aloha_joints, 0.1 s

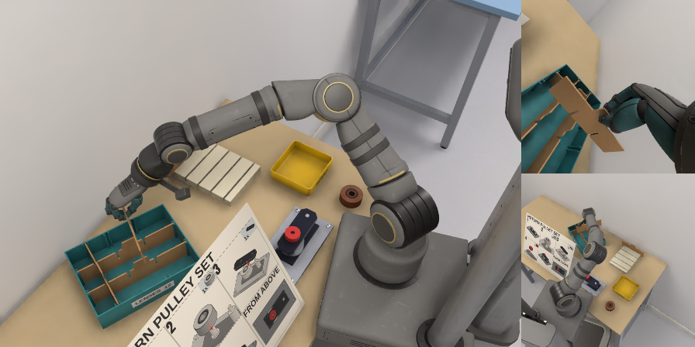R joints 41 50 70 87 -51 35 -11, 606 102 1043, 17 -10 -98, 72 69 5, 0, tips 13 36 102, 17 45 104, 4 46 104. Torso joints 593. Base. Camera 170 670 1981, 16 -62 -77, -96 -27 1
[0.714, 0.867, 1.216, 1.526, -0.890, 0.613, -0.192, 0.00, 0.013, 0.036, 0.102, 0.017, 0.045, 0.104, 0.004, 0.046, 0.104, 0.593, 0.000, 0.000, 0.000]

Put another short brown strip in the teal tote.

[0.609, 0.964, 1.235, 1.418, -0.885, 0.656, -0.322, 0.01, 0.017, 0.059, 0.090, 0.016, 0.028, 0.095, 0.004, 0.037, 0.099, 0.593, 0.000, 0.000, 0.000]
